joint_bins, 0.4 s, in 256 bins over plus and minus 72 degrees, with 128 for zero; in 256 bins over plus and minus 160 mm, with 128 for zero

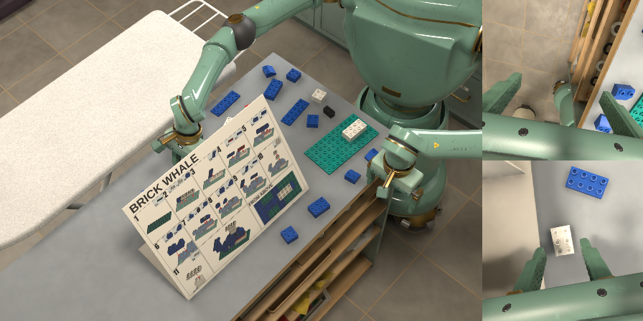R joints 104 26 -80 42 106 -95 50, 752 -310 904, 29 -1 -96, -9 -100 -1, 48. L joints 112 35 -92 94 133 -113 85, 554 165 914, -1 1 -100, -20 -98 0, 110. Torso joints 199. Base. Camera 1298 337 2179, -42 -36 -83, -54 84 -8

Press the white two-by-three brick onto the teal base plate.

128 124 128 121 126 130 127 112 128 128 128 128 128 128 128 255 128 128 128 128
